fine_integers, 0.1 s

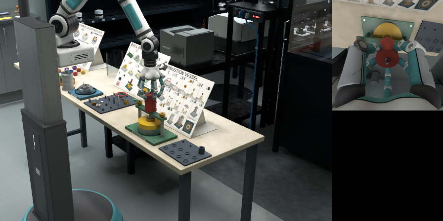R 294 -402 1060, 0 -1 -100, -75 -66 1, 54, tips 0 -35 147, 33 -10 147, 20 27 146, -20 29 147, -34 -11 147. Base. Camera -922 -2042 1855, 57 72 -40, 78 -62 1
29403,-40203,106032,28595,-12843,40,5361,0,-3537,14672,3341,-1035,14710,2009,2745,14650,-1991,2881,14718,-3392,-1117,14714,0,0,0

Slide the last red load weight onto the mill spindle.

29481,-40188,108227,28657,-12721,21,5282,0,-3537,14572,3265,-1003,14613,2009,2745,14550,-1915,2820,14620,-3329,-1049,14618,-1,0,0
